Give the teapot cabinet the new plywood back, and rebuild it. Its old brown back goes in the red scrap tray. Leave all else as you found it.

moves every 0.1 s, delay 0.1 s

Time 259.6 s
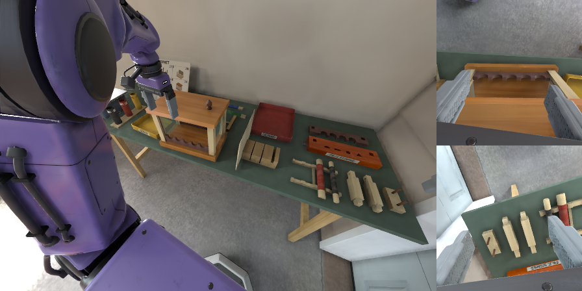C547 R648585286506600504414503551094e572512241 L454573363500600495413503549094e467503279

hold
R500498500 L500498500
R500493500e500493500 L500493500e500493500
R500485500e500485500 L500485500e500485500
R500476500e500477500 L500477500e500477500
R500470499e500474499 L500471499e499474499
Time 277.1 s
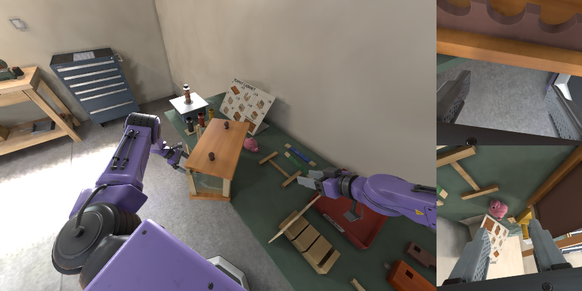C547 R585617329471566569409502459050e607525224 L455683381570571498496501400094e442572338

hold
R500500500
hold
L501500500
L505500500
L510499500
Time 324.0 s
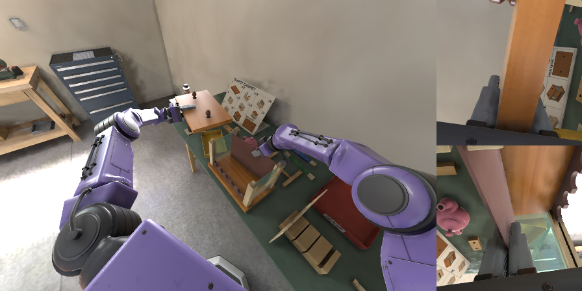C547 R547637374465584542425502434008e568550272 L470609427597497525503600500027e424571334

hold
R499498500
R498497501
R497495502
R498493502e503501500
R499491501
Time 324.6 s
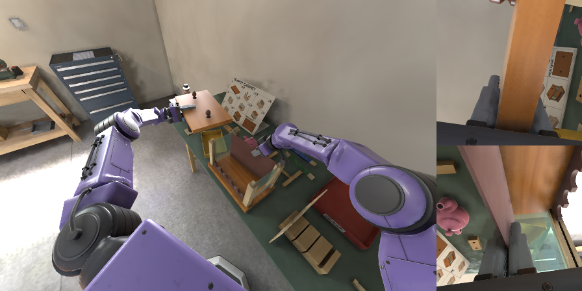C547 R546637375465584542425502434008e567551272 L470609427597497525503600500027e424571334

R501491500
R500494499501500501500
hold
R500498498
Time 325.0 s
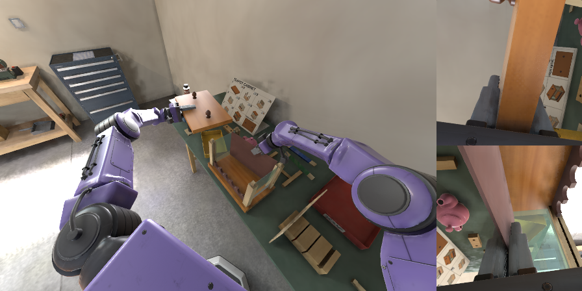C547 R546634376465583542425502434008e569550272 L469609427597497525503600500027e425571334

hold
hold
R501483499 L497496501
R501467499 L493496504
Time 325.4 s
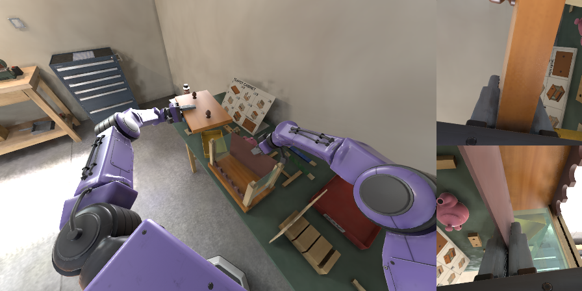C547 R546634375465583543425502434008e569550272 L470609427597497525503600500027e425571334

R501448500 L490497506
R500440498 L490498505
R499433499
R499431498 L498497501
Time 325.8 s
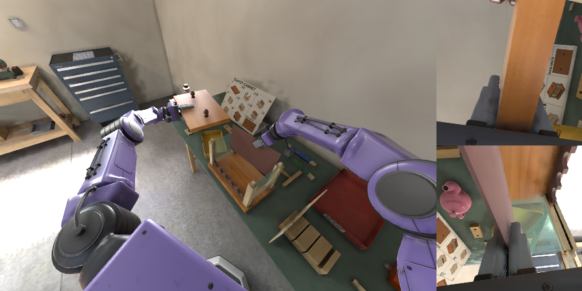C547 R546619376465583543425502434008e568542269 L467609430597497525503600500027e426576334

R499431498
R500433497
R502438496
R506443492500502501500
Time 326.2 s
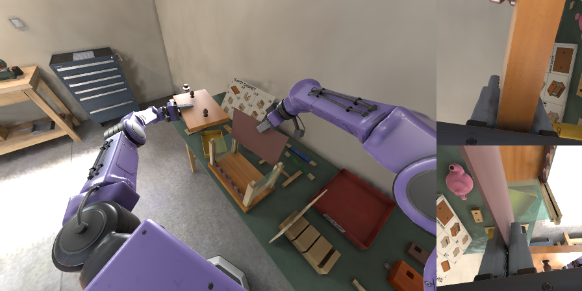C547 R546595376465583543425502434008e567534265 L466609430597497525503600500027e427578335

R517454482501505503500
R528463469501508505500
R537471459501510507500
R541473453500511507500e522464451
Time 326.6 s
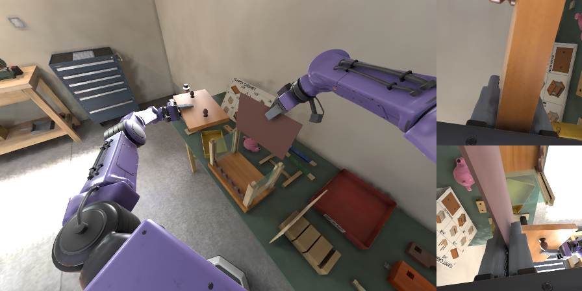C547 R551578370465582545422501438008e570525257 L466610430597497525503600500027e427578334

R544477452500512508500
R544480453500513508500
R545482454501514508500
R547484455501514508500
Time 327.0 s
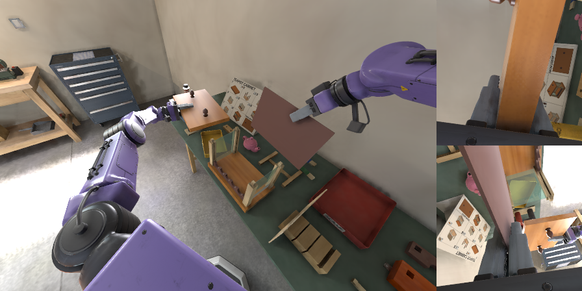C547 R567569354465578551413493450008e578513239 L466609430597497525503600500027e427577335

R550485455501515509500
R551488456500515509500
R553490457500516510500
R554494459500517510500e514499458
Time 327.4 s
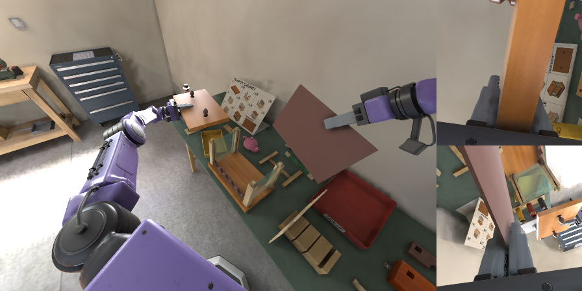C547 R585564338467574559407484467008e586509220 L466609430597497525503600500027e427577335

R554498461501518510500e516504459
R553503462501518510500e537521453
R552509464501519511500e558543447 L500497498
R554513466501519512500e565560447
